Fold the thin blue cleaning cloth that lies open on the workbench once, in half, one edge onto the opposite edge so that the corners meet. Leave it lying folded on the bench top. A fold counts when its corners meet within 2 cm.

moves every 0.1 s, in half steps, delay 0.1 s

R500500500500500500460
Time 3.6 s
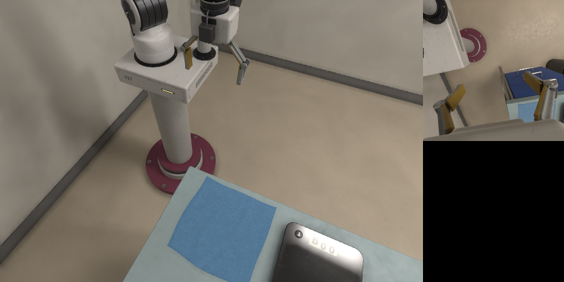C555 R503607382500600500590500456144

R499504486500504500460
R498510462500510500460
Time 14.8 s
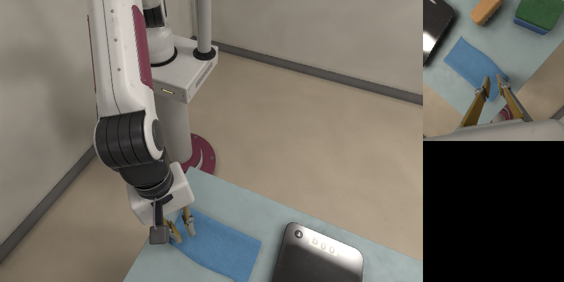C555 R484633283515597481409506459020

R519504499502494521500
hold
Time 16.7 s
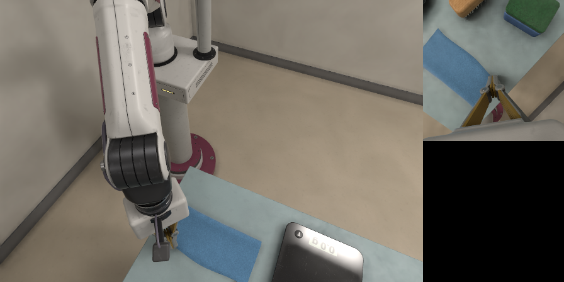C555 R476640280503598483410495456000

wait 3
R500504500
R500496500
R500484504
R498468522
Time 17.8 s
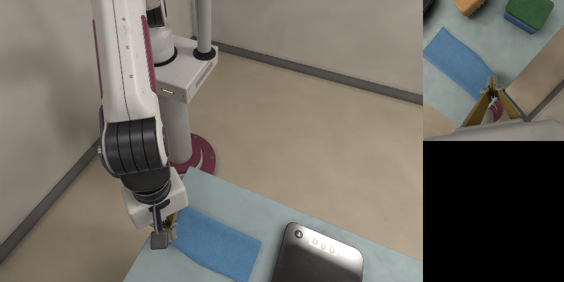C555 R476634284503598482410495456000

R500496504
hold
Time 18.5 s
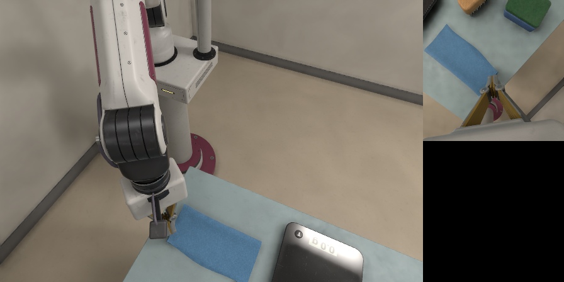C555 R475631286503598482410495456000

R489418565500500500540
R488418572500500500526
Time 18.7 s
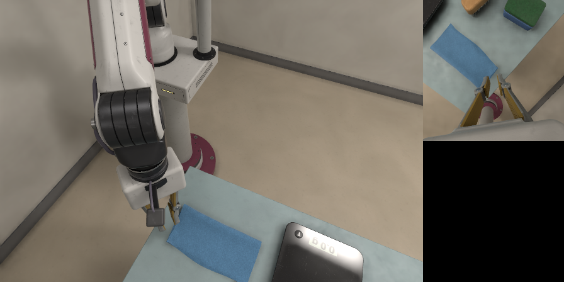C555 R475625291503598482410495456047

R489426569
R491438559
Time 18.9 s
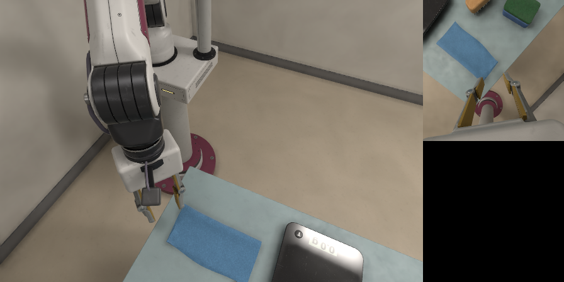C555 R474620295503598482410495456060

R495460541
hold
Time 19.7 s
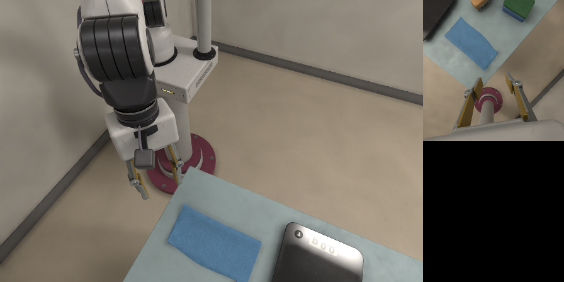C555 R473612303503598482410495456060

hold
hold
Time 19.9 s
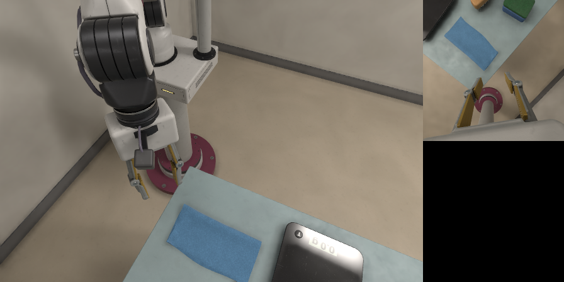C555 R473612303503598482410495456060

hold
hold
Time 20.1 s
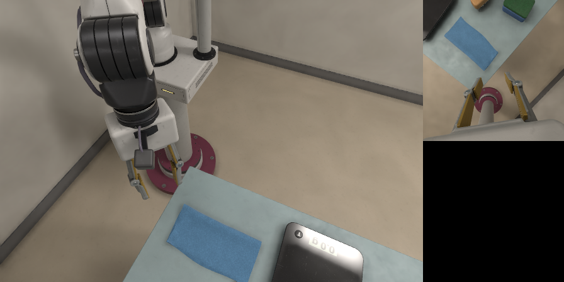C555 R473612303503598482410495456060

done
